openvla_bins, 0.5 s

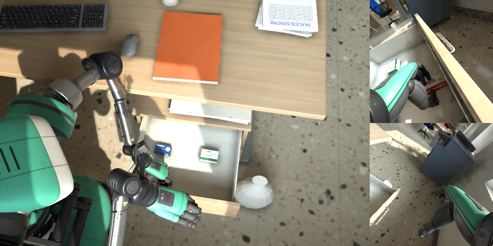R -27 222 1037, 1 46 89, 99 14 -8, 96, tips 15 -12 123, 21 106 124, 4 106 125, -13 107 122, -28 104 102. L -109 254 1603, -8 65 76, -99 -16 3, 15, tips 17 -24 106, 18 -65 108, 6 -43 74, -10 -40 66, -21 -39 60. Camera 1577, -1 -46 -89

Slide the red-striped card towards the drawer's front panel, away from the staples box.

128 128 128 128 128 128 255 128 128 128 128 128 128 128 128 128 128 128 128 128 128 128 128 136 140 128 128 128 27 128 126 128 128 127 128 128 128 128 128 128 127 128 129 128
